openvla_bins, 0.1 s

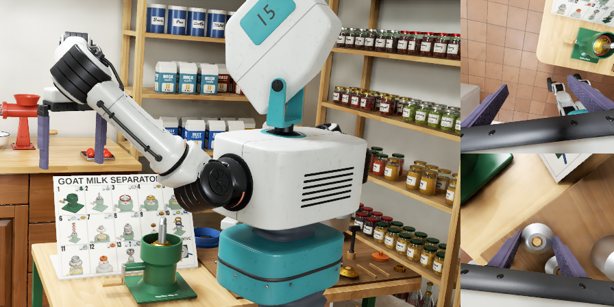R 3 345 1836, -9 98 20, 35 -16 92, 67. L -361 16 1402, -8 98 20, 72 -8 69, 128. Base. Camera 1530, 8 -98 -20

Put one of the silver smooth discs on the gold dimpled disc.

128 126 128 128 128 128 122 128 128 128 128 128 128 255 128 128 128
